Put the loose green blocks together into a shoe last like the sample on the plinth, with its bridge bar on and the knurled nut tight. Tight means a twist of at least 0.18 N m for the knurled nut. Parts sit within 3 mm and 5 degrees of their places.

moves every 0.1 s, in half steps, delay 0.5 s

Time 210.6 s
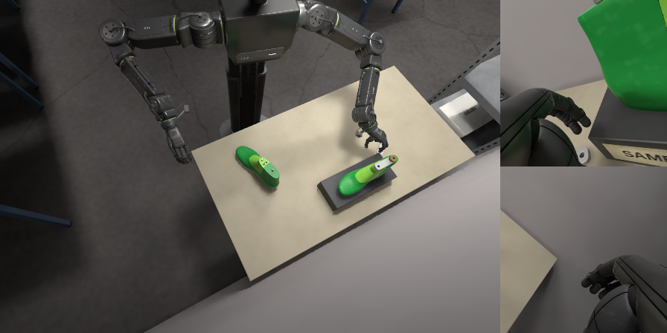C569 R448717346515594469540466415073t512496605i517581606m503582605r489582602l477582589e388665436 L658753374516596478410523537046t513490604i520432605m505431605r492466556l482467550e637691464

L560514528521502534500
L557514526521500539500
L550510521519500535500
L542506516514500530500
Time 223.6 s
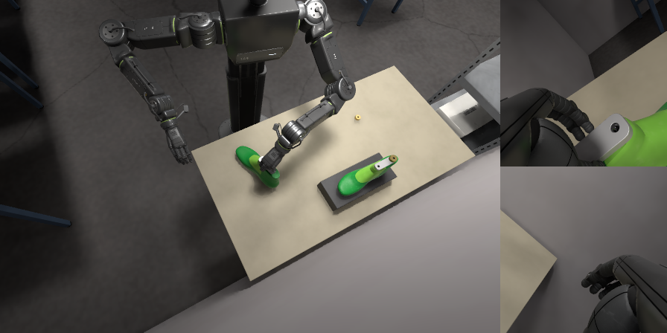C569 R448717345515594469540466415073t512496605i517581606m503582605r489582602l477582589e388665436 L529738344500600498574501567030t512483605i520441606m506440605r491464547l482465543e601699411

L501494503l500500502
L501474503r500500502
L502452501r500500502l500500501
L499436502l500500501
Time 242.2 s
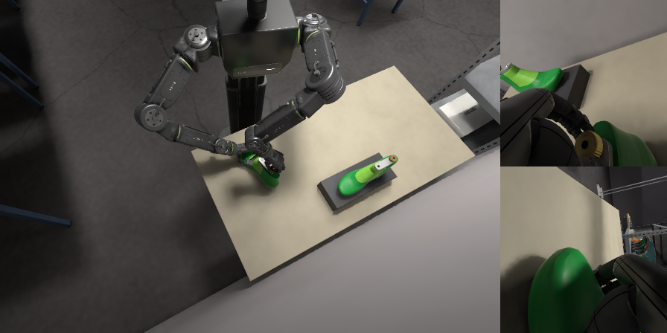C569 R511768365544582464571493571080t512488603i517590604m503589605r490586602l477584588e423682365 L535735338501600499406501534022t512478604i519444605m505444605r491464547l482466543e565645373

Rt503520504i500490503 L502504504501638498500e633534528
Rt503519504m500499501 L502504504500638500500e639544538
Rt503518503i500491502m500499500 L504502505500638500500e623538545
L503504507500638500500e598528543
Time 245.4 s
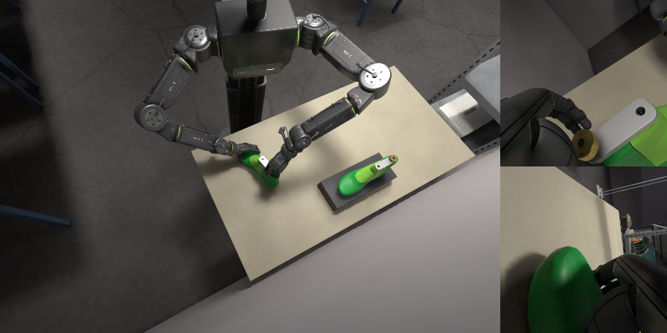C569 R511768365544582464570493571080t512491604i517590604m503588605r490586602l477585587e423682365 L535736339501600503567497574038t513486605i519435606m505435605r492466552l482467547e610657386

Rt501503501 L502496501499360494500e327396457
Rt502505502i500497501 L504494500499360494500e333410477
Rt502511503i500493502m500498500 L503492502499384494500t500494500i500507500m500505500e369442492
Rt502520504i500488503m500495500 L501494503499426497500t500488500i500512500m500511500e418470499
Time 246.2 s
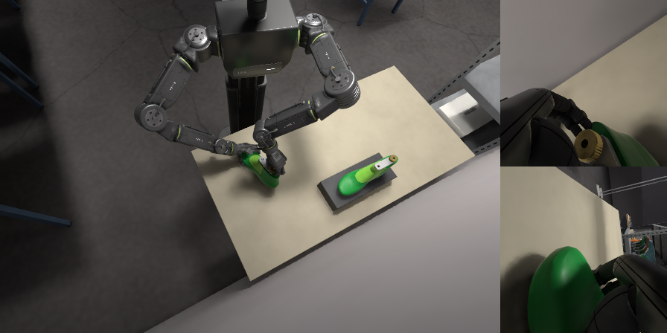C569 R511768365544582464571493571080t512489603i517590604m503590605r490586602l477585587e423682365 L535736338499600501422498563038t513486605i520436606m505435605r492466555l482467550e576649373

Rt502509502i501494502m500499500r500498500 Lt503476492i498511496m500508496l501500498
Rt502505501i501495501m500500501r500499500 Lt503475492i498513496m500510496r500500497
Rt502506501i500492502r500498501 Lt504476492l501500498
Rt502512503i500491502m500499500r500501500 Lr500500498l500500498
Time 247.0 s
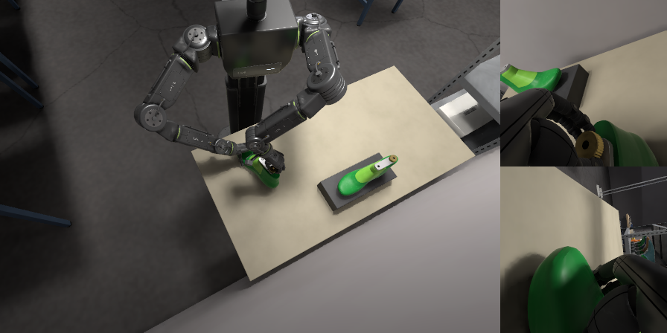C569 R511768365545582464570493571080t512491603i517590604m503588605r490585602l477585587e423681365 L535735338500600500406500535023t512479604i521444606m505444605r492466553l483467548e566645373

Rt502507502i500496501 Lr500500498l500499498
Rt502516504i500492502m500498500r500499500
Rt502522505i500489503m500495501r500498500 L503498502500502500500
Rt503523505i500489503r500497501 L505498503500536500500r500499499l500499499e532504501
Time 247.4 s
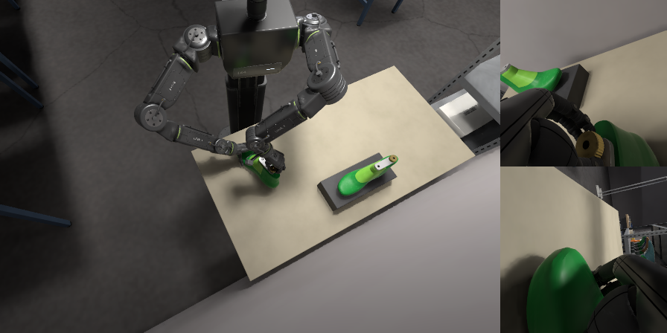C569 R511768365545582464570493571080t512489603i517589604m503588605r490585602l477585587e423681365 L535735338500600500406500535022t512479605i521444606m505444605r492466551l482467546e566645373

Rt503519504 L505498503500580500500
Rt503512502i500491502 L505498503499616502500e575486511
Rt503513503i500490503m500497500r500498500 L504498505499632502500e602494518
Rt502508502i501494502m500499500r500499500 L502498504500638500500r499499499l500499500e628520525
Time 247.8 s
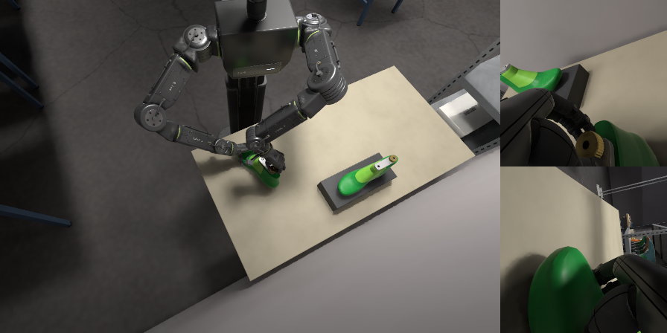C569 R511768364544582464571493570080t511488602i517589604m503589605r490586602l477585587e423681365 L535735338500600500406500535022t512479605i521444606m505444605r492466548l482466544e566645373

Rt502505501i501496501m500501499 L502498504500638500500e641536535
Rt503505502i501495502 L502498504499638502500e631538543
Rt502512503i500492502m500498500 L501498506499638502500e614530547
Rt502508503i500494502m500499501 L503498507499638502500t499476492i497514496r500499500e583516541
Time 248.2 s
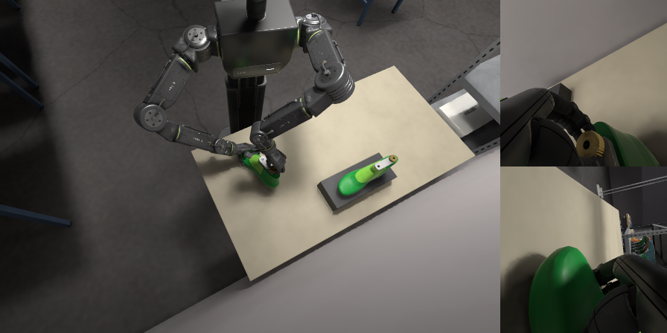C569 R511768365544582464571493571080t512492604i517588604m503588605r490585603l477585587e423681365 L536735338500600501433499574022t514479605i521444606m505445605r492465548l482465543e578643375

Rt502506502r500498500 L502500508501636503500e536482525
Rt502514503i500492502m500498500 L501500506500612504500
Rt503516504i499490503 L501496498497576505500e462444493
Rt503514503m500498500 L500496496495548504500e490492496
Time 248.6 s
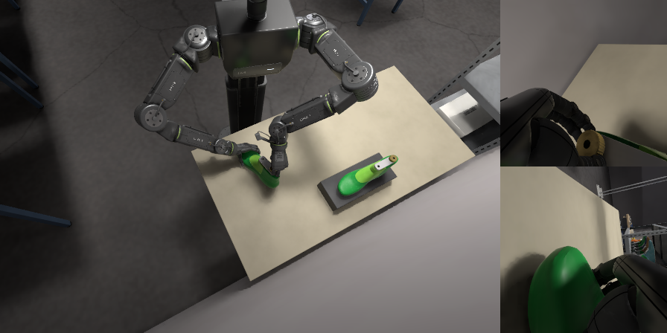C569 R511768364544582464570493571080t512491603i517589604m503589604r490585602l477585587e423681365 L536735338501600501499499600022t515479605i521444606m505445605r491465547l482465543e595648379

Rt503517503i499488503m500497501r500498501 L501498498496538502500
Rt503512503i500490503m500498501r500499501 L502498501499538502500
Rt503507502i500493502m500499500 L501498503502538501500
Rt503504501i500496501m500501500 L501498503502538501500e540584515
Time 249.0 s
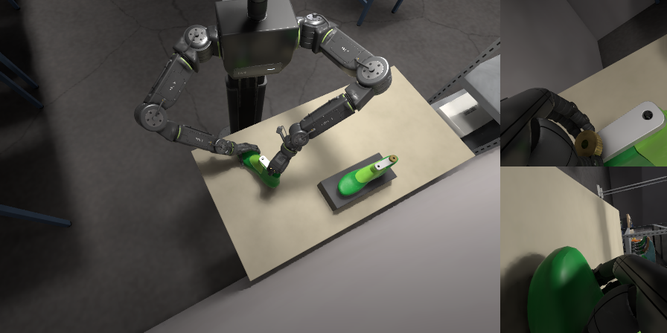C569 R511768365544582464570493571080t512491604i518588604m503588605r490585602l477585587e423681365 L536735339501600502575498566022t512478604i520443606m505443605r491464547l482464543e601642383

Rt502504501 L502498501500546500500
Rt502511503i500492502m500498500r500498500 L502498501500576500500
Rt502514503 L501496503499594502500t500485496i499510497m500507498
Rt502509502i500495502m500499500r500499500 L500494504500576504500t500497499i500503499m500502499
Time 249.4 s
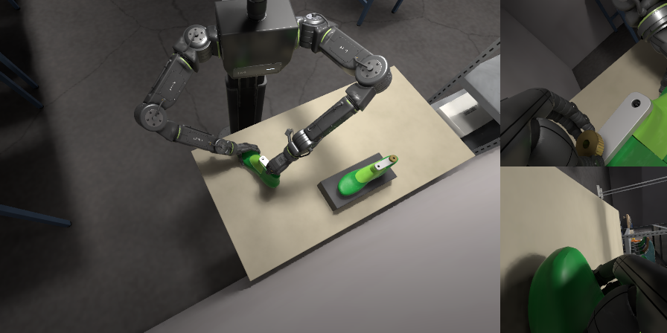C569 R511768365545582464570493571080t511492604i517589604m503588605r489585602l477585587e423681365 L536735338501600500587500549022t513478604i520443606m505444605r491464547l482464543e605648384

Rt502512502i500492502m500499500r500497501 L498494503501528503500t500501500i500499500m500499500
Rt502511503m500498501r500497501 L498496503500460500500t500501500i499499500m500499500e514476508
Rt502506502i500494502m500499501r500498500 L500496504499414497500t500501500i499498500m500498500
Rt502504501i500497501m501500500r501500500 L500496504498408499500t500502500i500498500m500497500e507410504
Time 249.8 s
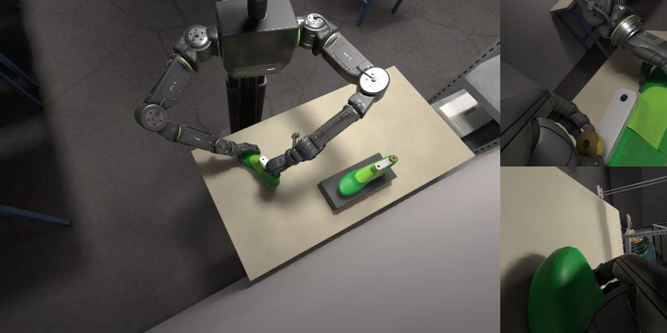C569 R511768365544582464570493571080t512491603i517588604m503589605r489585603l477585587e423682365 L536735338501600500598499521022t513478604i520443606m505444605r491464547l482464543e610662386

Rt501504501i500496501r501498500 L500496504498422503500t500506500i500493500m500493500r500500501l500500501e481398493
Rt502511503i500491503m500498500r501497501 L501498503499434502500r500500503l501502504e467404489
Rt502514503 L501498506502440501500t500503500i500497499m500497500r500501503l500501503e475438494
Rt502508502i500495502m500499500r500498500 L498500511502428501500r500502505l501502504e516524508
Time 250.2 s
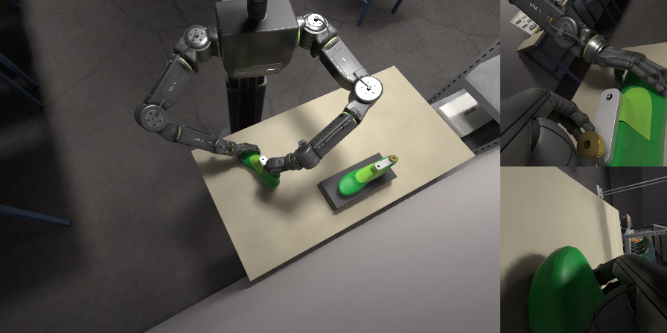C569 R511768365544582464570493571080t512492604i517588604m503589605r489585603l477585587e423681365 L535735338500600500600500498026t513481605i520442606m505442605r491464547l482464543e608668385

Rt502509502i500491502r500498500 L499500506502404501500r500501503l500500502
Rt502514503i501490503m500497501 L504496498497378501500r500500503
Rt502509502i501493502m500499500 L504492493494364501500r500500502l500500501e483570485
Rt501505502i500497501m500501500 L499494494494362501500t499500500l500500501e443536463
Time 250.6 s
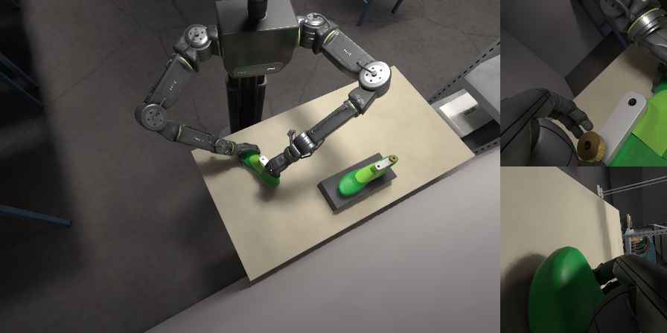C569 R511768365544582464570493571080t512490603i517589604m504589605r490585602l477585587e423682365 L536735338501600500588499547037t513485605i520436606m505436605r491464548l482465544e607651385

Rt501503501i500497501r500499500 L497496498496362500500r500500501l500500501e404488446
Rt501502501i500498501m500501500 L497498501499362497500r500500501l500500501e375452440
Rt501502501i501499501m500501500r499500500 L499498502500362496500e346418445
Rt502503501i500496501r500499500 L502498501499362494500r500501501e332410460
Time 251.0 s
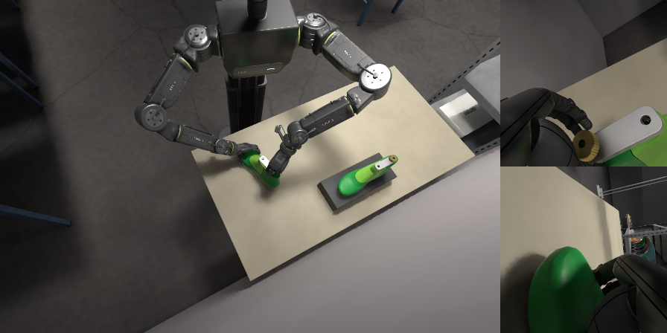C569 R511768365544582464570493571080t512491604i517588604m503588605r490585602l477585587e423681365 L536735339501600503543497590038t513486605i520436605m505436605r492465553l482466548e609661385

Rt502511503i500491503m500498500 L502496501499360494500e333422477
Rt502520504i500487503m500496500 L502494501499384494500t500494500i500505500m500506500l501501501e369446492
Rt502522504i500486504m500495501 L499494502499426497500t500488500i500511500m500512500
Rt502525504i500483504m500492501r500495501l500499501 L501496503t500488500i500512500m500512500
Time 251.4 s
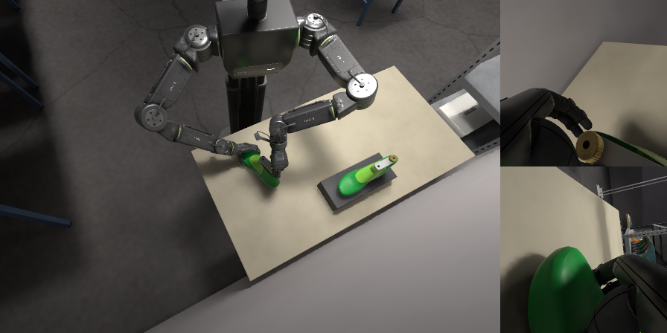C569 R511768365544582464570493571080t512490603i517590604m503589605r490585602l477585587e423682365 L535735338498600501473498596038t512486605i520436605m505436605r492465555l482466549e597659378

Rt502516503i500488503m500494501r500497501l500497502 Lt500498499i499500500m500501499
Rt502511503i501490503m500496501 Lt501491497i499502499m500504497r500500498l500500499
Rt502508502i501493502r500499500 Lt502482494i498505498m500508496l500500498
Rt502509503i501491503r500498500 Lt502479493i499509497m500510496r500500497
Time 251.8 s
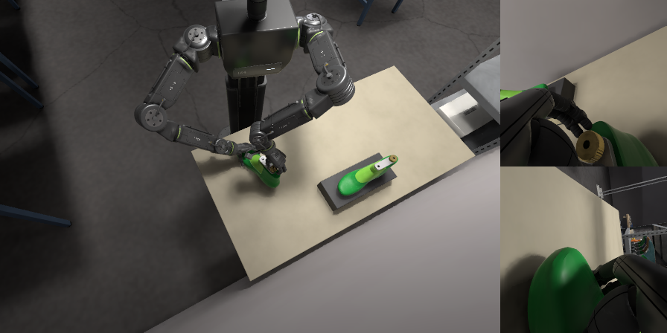C569 R511768365544582464570493571080t511491604i517589604m503588605r490585602l477585587e423682365 L536735338499600500412499547036t512485605i520437605m505437605r492466556l482467550e571646373

Rt503518504i500486504m500494501r500497500 Lt502478493i499511497m499512496l501500498
Rt503525504i500483504m500493501r500496501 L503498502500524500500t501486496i499508498m499510497r500500498l501500498
Rt503522504i500486503m500494500 L503498502500568500500r500500498e542492505
Rt503518503i500488503m500495500 L503498502500608500500t500485496m500509497r500500498l500500498
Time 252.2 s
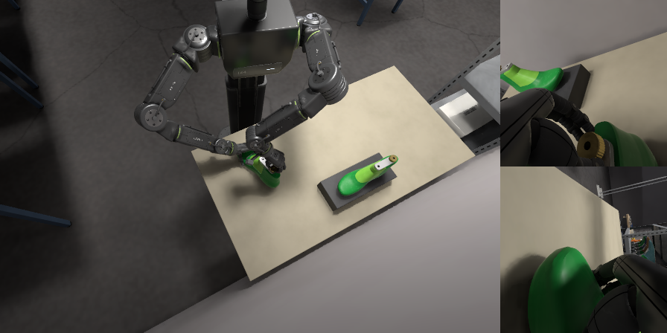C569 R511768365544582464570493571080t511491604i517589604m503588605r489585602l477583589e423681365 L535734338500600500406500534025t512480605i520442606m505442606r492466555l482467550e567645373

Rt503513503i500490503r500498500 L502498504500628500500t500483495r500500498l500500498e592492514
Rt503515503i500489503m500495501 L502498504502636501500t500481494i499508498m500509497r500500498e623514521
Rt503510503i501491503m500496501r500499500 L501498503501636503500t500478493i499509498m500510496r500500498l500499498e637528530
Rt502508502i501493502m500498500 L502498504499638502500m500511496r500499498e638538540
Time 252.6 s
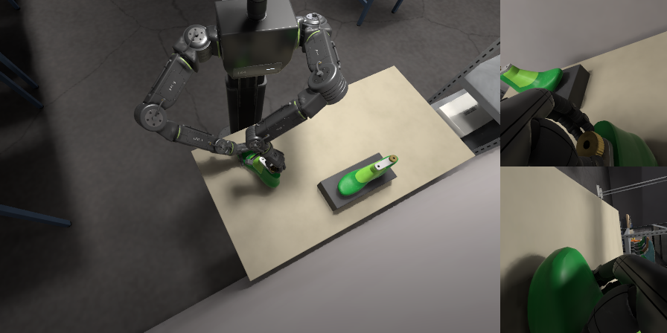C569 R511768365545582464570493571080t511491603i517589604m503588605r489584602l477582589e423681365 L535734338500600500407500537023t513478604i520443605m505442605r492467552l483467547e567645373

Rt502507502i501494502m500498500 L502498504499638502500e620534545
Rt502512503i500489503m500497500r500497501 L502498504499636502500i499510497l500499499e599528545
Rt502520504i500486504m500496501 L501500506501636503500e557500533
Rt502521504m500495501 L500500504500618504500e504462512
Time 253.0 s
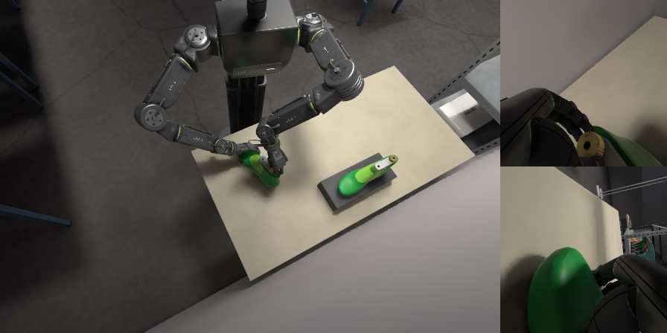C569 R511768365545582464570493571080t512491604i517589604m503587605r489584602l477582589e423681365 L535734338500600501453499588023t514478604i520443605m505443605r492467550l482467545e581643375

Rt502519504i500489503 L499498502497584505500t501479493r500499499
Rt503518504i500488503 L499498502498554503500e446440488
Rt503519504i500487503 L498498499498536503500e475480492
Rt503517504i500489503m500496501r500498500 L499498497498530503500e532544505
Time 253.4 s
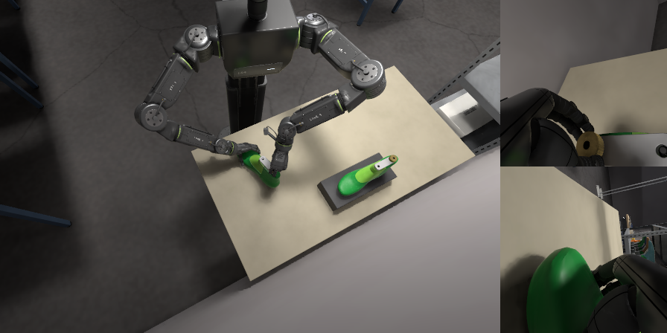C569 R511768365545582464570493571080t512490603i517588605m503587605r489584603l477582589e423681365 L535734339502600502542498591023t513478604i520443605m505442605r492466548l482466543e604648384

Rt503512503i500492502m500497500r500499500 L501498498497528501500t503481494i499508498m500511496r499499499e560582513
Rt503509502i500493502m500497500 L503498502500530500500t502484495i499506498m500510496
Rt503510503i500492503r500497500 L503498502500530500500t502482494i499508498m500511496
Rt502511503i500491503 L501498503500530500500t501485496i500506499m499509497r500499500e529572511
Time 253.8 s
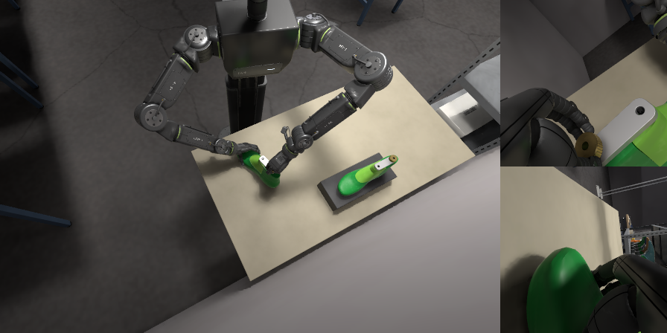C569 R511768365545582464570493571080t511490603i517588604m503587605r489584603l477582589e423681365 L535734339501600501580499561022t511477604i520443605m505442606r492465547l482465543e600641383

Ri500492503r500498500 L499498502500546500500
Rt502516504i500489503m500496501r500497501 L502498501500580500500
Rt502514504i500491503m500497501 L502498501499594502500t500491498i499504499m500505499
Rt502512503i501492502m501498500r500498500 L501498503500572504500t500499500i500501500m501501500
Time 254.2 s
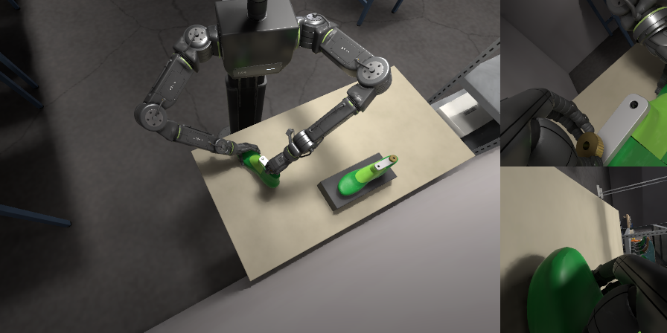C569 R511768365544582464570493571080t512491604i517588604m503587605r489584602l477582589e423681365 L535734339500600500590499544023t512478604i520443605m505442605r491464547l482465543e608653385

Rt502511503i501493502r500499500 L500500504501516503500t500501500i500499500m501499500
L501500503498448499500t500501500i500498500m500498500
Rt502512503i500490503m500496501r500496501e503504499 L502500504499406497500t499501500i500498500m500498500e524432515
Rt502520503i500486503m500493501 L501498503498400499500t500502500i500497500m500497500
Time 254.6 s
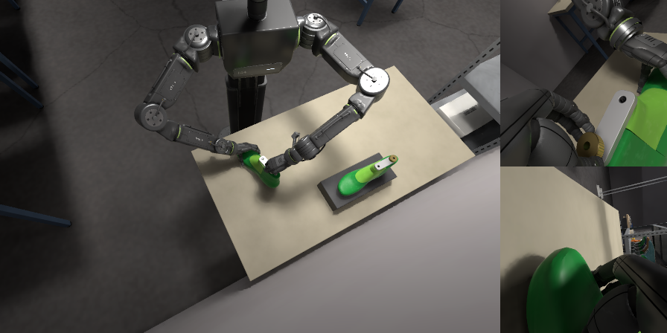C569 R511768365544582464570493571080t512489603i517589604m503587605r489583602l477582589e423681365 L536734339501600501599498511023t513478604i521443605m504442606r491464547l482465543e609666385

Rt502523504i500484504r501495501 L500496504499410502500t500506500i500495500m500495500r500502502l500501502e494416499
Rt502522504i500486503r501497501 L499498506501416503500t500505500i499495500r500501502l500501504e502466504
Rt502517504i500490503m500496501 L496498507501404503500i499497500m500498500r500502505
Rt503516504r500498500 L499498502499386502500m500500499
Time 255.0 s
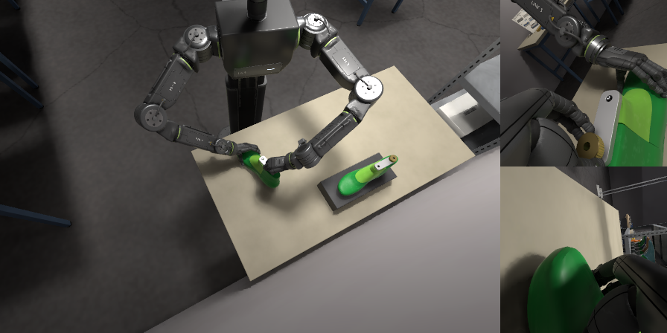C569 R511768365544582464570493571080t512491604i517588604m503588605r489584602l477582589e423681365 L536735339501600501600499501027t513480605i520442605m505441606r491464547l482465543e609668385

Rt503515504i501490503m500497501r500499500 L500496496494370501500l500500501
Rt503513503i501492502m500498500 L499494494494362501500r500500502l500500501e460556473
Rt502511503i500493502 L497496498496360500500l500500501e426516452
Ri500493502m500499500r500499500 L497496501498362499500r500500502l501500501e395470438
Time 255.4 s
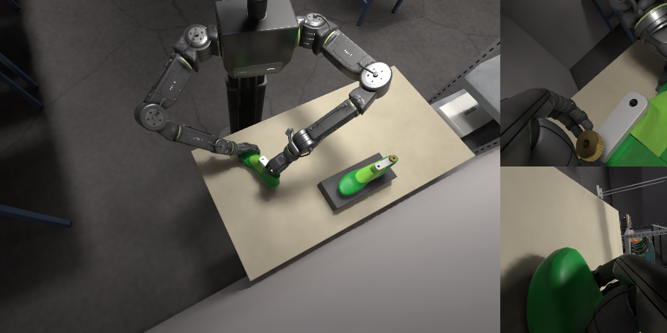C569 R511768365545582464570493571080t511491604i517588604m503586605r489583603l477582589e423681365 L536735339502600501584498555036t512485605i520436606m505436606r492465548l482466545e610655386

Rt503512504i500493502 L499498502499362497500r500500502l501500501e357414435
L502498501499362494500l500500501e333384447
L503496499499360494500l500500501e324394465
L503494499499366494500t500497500i500503500m500502500r500500501l500501501e341422484
